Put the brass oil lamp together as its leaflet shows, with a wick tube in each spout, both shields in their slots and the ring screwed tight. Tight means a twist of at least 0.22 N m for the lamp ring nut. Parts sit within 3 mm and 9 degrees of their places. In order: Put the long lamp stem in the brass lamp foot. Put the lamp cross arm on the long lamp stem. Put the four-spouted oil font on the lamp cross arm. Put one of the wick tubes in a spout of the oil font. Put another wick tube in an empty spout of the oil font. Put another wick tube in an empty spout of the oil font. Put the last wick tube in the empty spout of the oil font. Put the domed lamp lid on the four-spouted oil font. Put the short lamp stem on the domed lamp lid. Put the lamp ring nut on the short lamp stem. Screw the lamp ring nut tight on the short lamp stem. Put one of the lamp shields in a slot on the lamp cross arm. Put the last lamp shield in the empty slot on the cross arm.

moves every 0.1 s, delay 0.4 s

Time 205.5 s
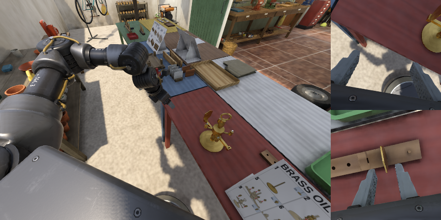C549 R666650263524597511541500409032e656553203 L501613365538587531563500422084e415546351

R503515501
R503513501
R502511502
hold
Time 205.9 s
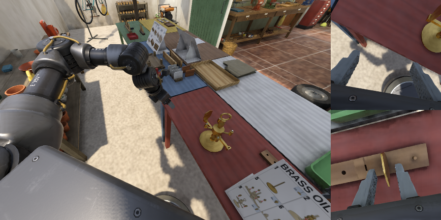C549 R668660265524597510541500409032e656555209 L501613365538587531563500422084e414546351

hold
hold
R500499499501499499468
hold
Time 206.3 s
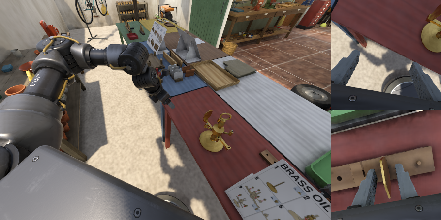C549 R670665266524597511541500409032e656557212 L501613365538587531562500422084e415546351

R500500500500500500500
hold
hold
hold
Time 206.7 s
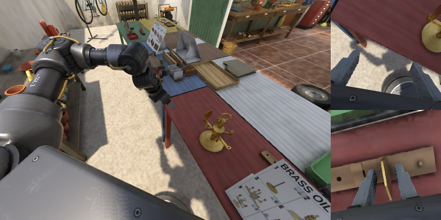C549 R670666266524596511541500409032e656558212 L501613365538587531562500422084e415546351

hold
hold
R499494501
R499488501
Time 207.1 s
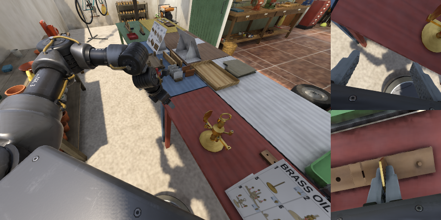C549 R670666266524596511541500409003e656558212 L501613365538587531563500422084e415546351

R499480501
R497475502
R493470508
R488467514
R481465526
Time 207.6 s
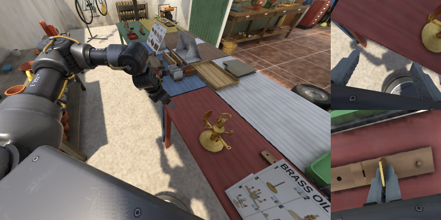C549 R670664266524596510541499409003e656557211 L501613365538587531563500422084e414546351

R475465535
R472467540
R471469542
R471470544
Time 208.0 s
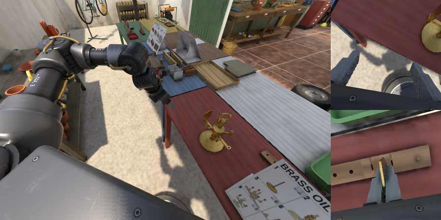C549 R667653269524596511541501409003e656554209 L501613365538587531563500422084e415546351

R470470544
R469471544e488475551
R468471544e484470551
R466472543e480467551
